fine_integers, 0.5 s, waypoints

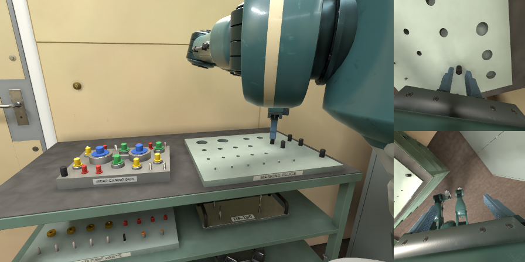R 341 -187 249, 0 0 -100, 0 -100 0, 110. L 518 199 55, 0 0 -100, 100 -1 0, 28. Base. Camera -270 210 292, 90 33 -29, 34 -94 -1
34068,-18703,24861,-31408,16,6,11000,51808,19894,5550,22364,22041,-55,2762,0,0,0

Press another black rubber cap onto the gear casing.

34073,-18701,24841,-31409,15,6,11000,51761,19950,3855,22490,21836,0,1062,8,-2,-1
